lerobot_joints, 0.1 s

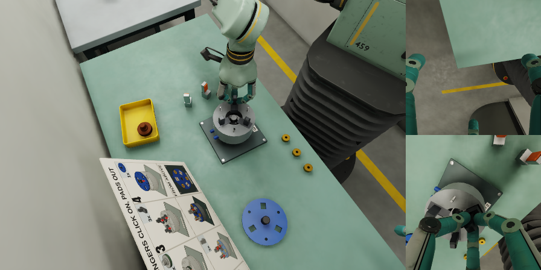R joints 111 50 -99 122 -110 105 56, 418 -216 137, 5 3 -100, -95 31 -4, 8, tips 0 -14 146, 8 4 145, -11 6 146. L joints 121 50 -105 95 -111 120 -86, 487 304 217, 0 0 -100, 0 -100 0, 142, tips 0 82 147, 71 -41 147, -71 -41 147. Torso joints 279. Base. Camera 731 3 689, -28 -34 -90, -68 73 -6
{"right_j1.pos": 110.7, "right_j2.pos": 49.9, "right_j3.pos": -98.6, "right_j4.pos": 122.2, "right_j5.pos": -110.5, "right_j6.pos": 104.7, "right_j7.pos": 56.1, "right_grip.pos": 5, "right_thumb_x.pos": 0.0, "right_thumb_y.pos": -13.5, "right_thumb_z.pos": 145.8, "right_index_x.pos": 8.3, "right_index_y.pos": 4.4, "right_index_z.pos": 145.0, "right_middle_x.pos": -11.2, "right_middle_y.pos": 5.8, "right_middle_z.pos": 145.5, "left_j1.pos": 120.9, "left_j2.pos": 49.5, "left_j3.pos": -104.8, "left_j4.pos": 95.3, "left_j5.pos": -110.6, "left_j6.pos": 120.0, "left_j7.pos": -86.4, "left_grip.pos": 100, "left_thumb_x.pos": 0.0, "left_thumb_y.pos": 82.0, "left_thumb_z.pos": 146.6, "left_index_x.pos": 71.1, "left_index_y.pos": -41.0, "left_index_z.pos": 146.5, "left_middle_x.pos": -71.1, "left_middle_y.pos": -41.0, "left_middle_z.pos": 146.5, "t1.pos": 279.2, "forward.pos": 0.0, "left.pos": 0.0, "turn_left.pos": 0.0}

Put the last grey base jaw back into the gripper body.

{"right_j1.pos": 110.2, "right_j2.pos": 50.1, "right_j3.pos": -98.7, "right_j4.pos": 122.5, "right_j5.pos": -110.8, "right_j6.pos": 104.2, "right_j7.pos": 56.4, "right_grip.pos": 0, "right_thumb_x.pos": -1.0, "right_thumb_y.pos": -0.6, "right_thumb_z.pos": 139.0, "right_index_x.pos": 5.1, "right_index_y.pos": 1.6, "right_index_z.pos": 143.0, "right_middle_x.pos": 0.8, "right_middle_y.pos": -7.6, "right_middle_z.pos": 136.1, "left_j1.pos": 120.9, "left_j2.pos": 49.5, "left_j3.pos": -104.8, "left_j4.pos": 95.4, "left_j5.pos": -110.6, "left_j6.pos": 120.1, "left_j7.pos": -86.4, "left_grip.pos": 100, "left_thumb_x.pos": 0.0, "left_thumb_y.pos": 82.0, "left_thumb_z.pos": 146.6, "left_index_x.pos": 71.1, "left_index_y.pos": -41.0, "left_index_z.pos": 146.5, "left_middle_x.pos": -71.1, "left_middle_y.pos": -41.0, "left_middle_z.pos": 146.5, "t1.pos": 279.2, "forward.pos": 0.1, "left.pos": 0.1, "turn_left.pos": 0.0}
